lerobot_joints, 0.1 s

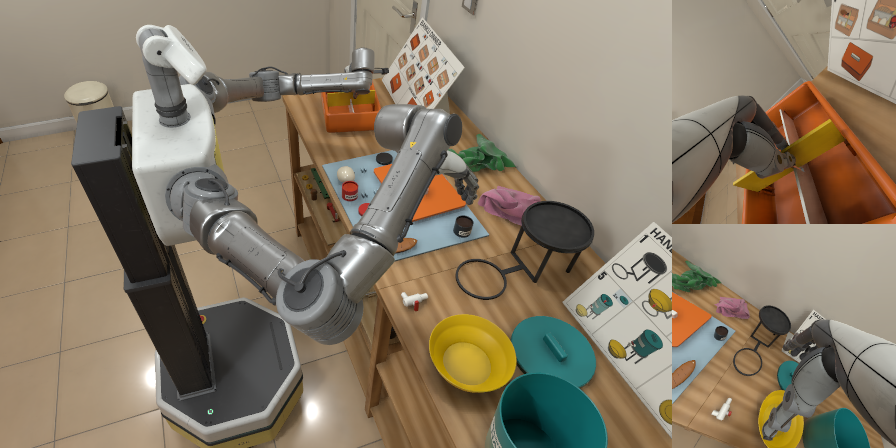R joints 76 89 -42 107 -93 84 -141, 553 -330 1241, 0 0 -100, 100 0 0, 104, tips 9 -10 133, 25 112 135, 7 113 135, -11 113 131. L joints 42 52 -32 82 22 -111 97, 668 559 957, -5 10 -99, -10 -99 -9, 0, tips 17 -42 134, 18 -57 136, 7 -49 68, -11 -46 60. Torso joints 736. Base. Camera 144 -972 1919, 20 66 -72, 96 -28 0
{"right_j1.pos": 75.6, "right_j2.pos": 88.9, "right_j3.pos": -42.2, "right_j4.pos": 107.3, "right_j5.pos": -92.9, "right_j6.pos": 84.4, "right_j7.pos": -141.1, "right_grip.pos": 100, "right_thumb_x.pos": 8.8, "right_thumb_y.pos": -9.9, "right_thumb_z.pos": 133.1, "right_index_x.pos": 24.9, "right_index_y.pos": 112.2, "right_index_z.pos": 134.9, "right_middle_x.pos": 6.5, "right_middle_y.pos": 112.7, "right_middle_z.pos": 135.3, "right_ring_x.pos": -11.4, "right_ring_y.pos": 113.1, "right_ring_z.pos": 131.4, "left_j1.pos": 42.1, "left_j2.pos": 51.8, "left_j3.pos": -31.9, "left_j4.pos": 82.1, "left_j5.pos": 21.6, "left_j6.pos": -111.2, "left_j7.pos": 96.6, "left_grip.pos": 0, "left_thumb_x.pos": 17.1, "left_thumb_y.pos": -41.9, "left_thumb_z.pos": 134.3, "left_index_x.pos": 17.6, "left_index_y.pos": -57.5, "left_index_z.pos": 135.7, "left_middle_x.pos": 7.1, "left_middle_y.pos": -48.8, "left_middle_z.pos": 67.7, "left_ring_x.pos": -10.9, "left_ring_y.pos": -46.4, "left_ring_z.pos": 60.0, "t1.pos": 735.7, "forward.pos": 0.0, "left.pos": 0.0, "turn_left.pos": 0.0}

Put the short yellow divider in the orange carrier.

{"right_j1.pos": 75.6, "right_j2.pos": 89.0, "right_j3.pos": -42.2, "right_j4.pos": 107.3, "right_j5.pos": -92.9, "right_j6.pos": 84.4, "right_j7.pos": -141.1, "right_grip.pos": 100, "right_thumb_x.pos": 8.8, "right_thumb_y.pos": -9.9, "right_thumb_z.pos": 133.1, "right_index_x.pos": 24.9, "right_index_y.pos": 112.2, "right_index_z.pos": 134.9, "right_middle_x.pos": 6.5, "right_middle_y.pos": 112.7, "right_middle_z.pos": 135.4, "right_ring_x.pos": -11.4, "right_ring_y.pos": 113.0, "right_ring_z.pos": 131.4, "left_j1.pos": 42.2, "left_j2.pos": 51.4, "left_j3.pos": -31.9, "left_j4.pos": 81.4, "left_j5.pos": 21.4, "left_j6.pos": -111.6, "left_j7.pos": 97.2, "left_grip.pos": 0, "left_thumb_x.pos": 17.9, "left_thumb_y.pos": -55.1, "left_thumb_z.pos": 129.2, "left_index_x.pos": 20.6, "left_index_y.pos": -42.7, "left_index_z.pos": 129.8, "left_middle_x.pos": 7.1, "left_middle_y.pos": -48.0, "left_middle_z.pos": 67.8, "left_ring_x.pos": -10.9, "left_ring_y.pos": -46.5, "left_ring_z.pos": 59.9, "t1.pos": 735.7, "forward.pos": 0.0, "left.pos": 0.0, "turn_left.pos": 0.0}
